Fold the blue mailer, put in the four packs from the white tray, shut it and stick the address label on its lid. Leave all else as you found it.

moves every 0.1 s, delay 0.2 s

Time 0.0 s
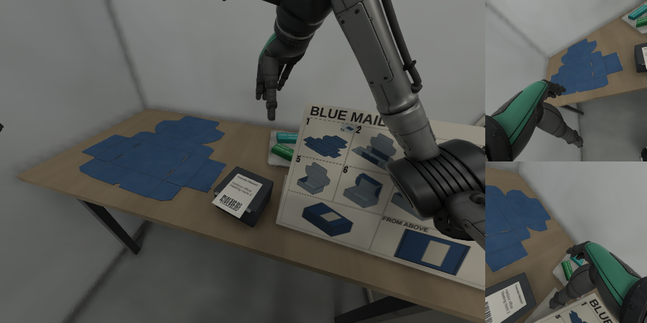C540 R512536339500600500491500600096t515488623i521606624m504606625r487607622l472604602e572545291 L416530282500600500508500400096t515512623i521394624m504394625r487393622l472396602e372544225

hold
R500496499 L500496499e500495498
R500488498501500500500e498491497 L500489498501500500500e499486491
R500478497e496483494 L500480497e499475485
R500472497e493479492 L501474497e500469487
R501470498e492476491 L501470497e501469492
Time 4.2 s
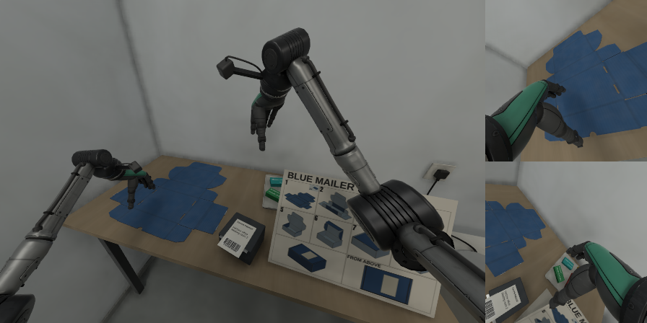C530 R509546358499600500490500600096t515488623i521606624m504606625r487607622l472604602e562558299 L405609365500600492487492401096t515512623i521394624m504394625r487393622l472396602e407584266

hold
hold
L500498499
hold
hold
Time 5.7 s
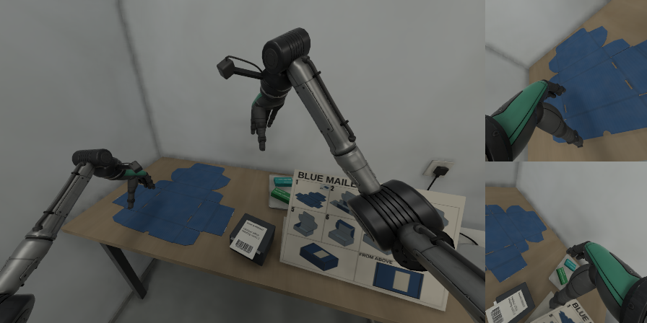C530 R509546358499600500490500600096t515488623i521606624m504606625r487607622l472604602e559558299 L404608365499600492487492401096t515512623i521394624m504394625r487393622l472396602e403584267

B514571474
B515571474
B514568475
B513562476
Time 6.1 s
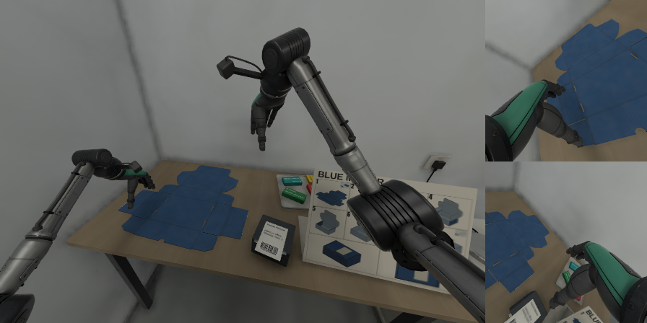C530 R509546358499600500490500600096t515488623i521606624m504606625r487607622l472604602e559558299 L404608365499600492487492401096t515512623i521394624m504394625r487393622l472396602e403584267

B511555479
B509547482
B507537486
B504526490
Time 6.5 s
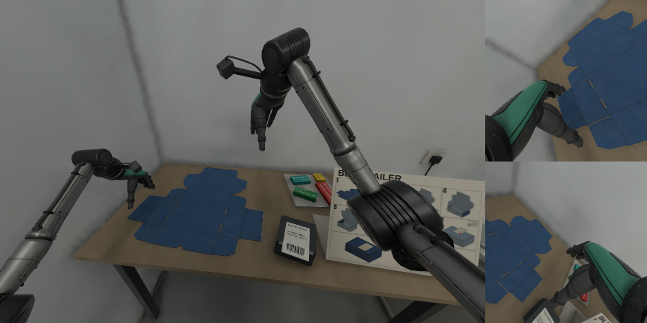C530 R510546358500600500490500600096t515488623i521606624m504606625r487607622l472604602e561558299 L405608365500600492487492401096t515512623i521394624m504394625r487393622l472396602e405584267

B502513495
hold
hold
hold
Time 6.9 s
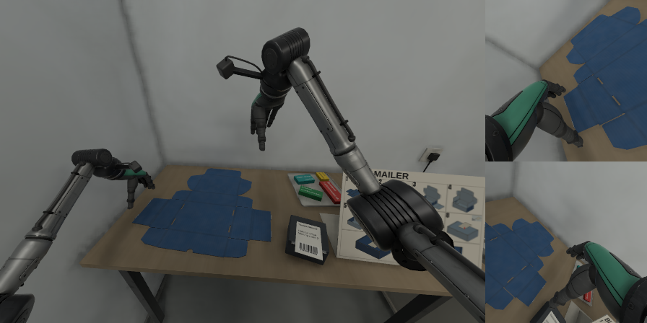C530 R510546358500600500490500600096t515488623i521606624m504606625r487607622l472604602e563558299 L405609365500600492487492401096t515512623i521394624m504394625r487393622l472396602e408584266

hold
hold
hold
hold
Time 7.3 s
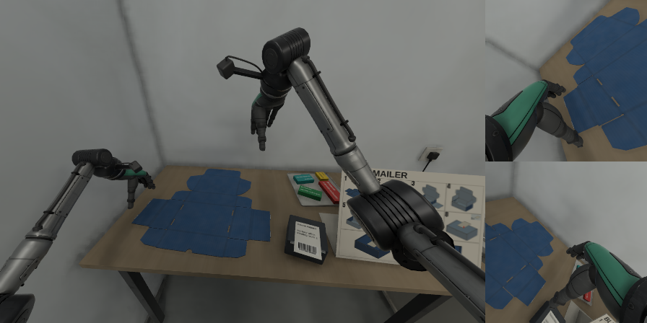C530 R510546358499600500490500600096t515488623i521606624m504606625r487607622l472604602e562558299 L404608365499600492487492401096t515512623i521394624m504394625r487393622l472396602e406584266

hold
Lt500502500i500497499m500499500
Lt500508496i500490495m500494497r500497499l500499499
Lt500516491i500483489m500487492r500490494l499494496
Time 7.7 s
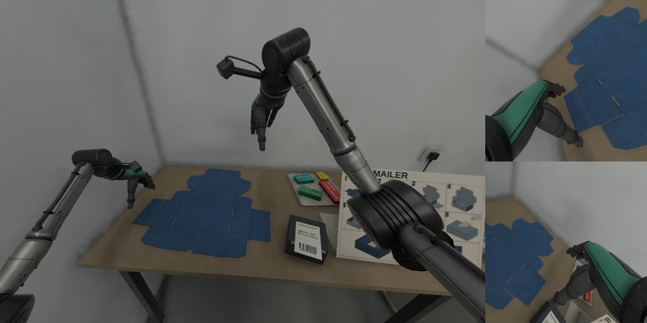C530 R509546358499600500490500600096t515488623i521606624m504606625r487607622l472604602e561558299 L404608365499600492487492401096t515512623i521394624m504394625r487393622l472396602e406584266

Lt503520487i500480485m500480486r500486491l498487490
Lt500516487i500485487m500485488r500480485l498483486
Lt501510491l498485485
Lt498504495i500496496m500494495l499491490
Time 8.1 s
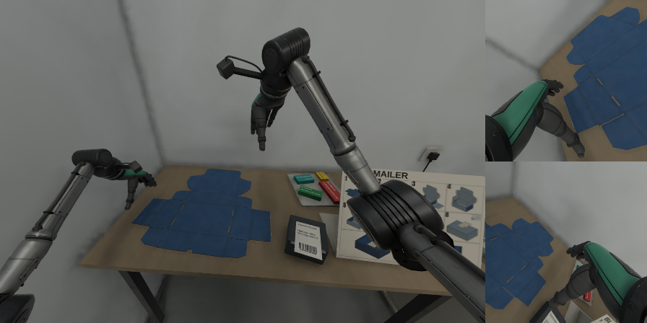C530 R509546358499600500490500600096t515488623i521606624m504606625r487607622l472604602e562558299 L404608365499600492487492401096t516530613i521376613m504378615r487382615l471387596e406584266

Lr500496497l500496495
Li500499499l499497496
Rt509505502i500504498m500501500 Lr500499499
Rt540529500i501512494m500511498r500505499l500501499
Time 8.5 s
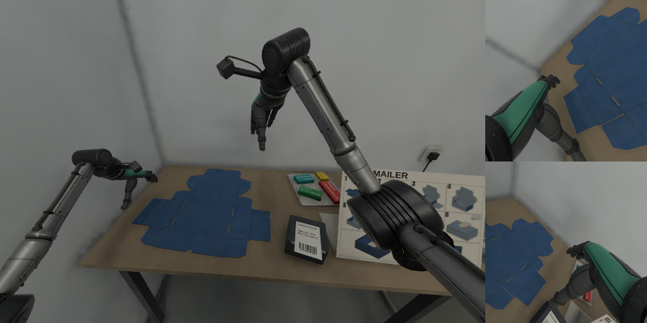C530 R509546358499600500490500600096t515488623i521606624m504606625r487607622l472604602e562558299 L404608365499600492487492401096t515536606i521370607m504370609r487369605l470377586e406584266

Rt559560485i504528483m500527493r498515494l497504497
Rt549585465i505536474m500535486r497524488l493512491
Rt508589452i505530476m500530483r496526484l489518485
Rt483562463i503514486l491516485
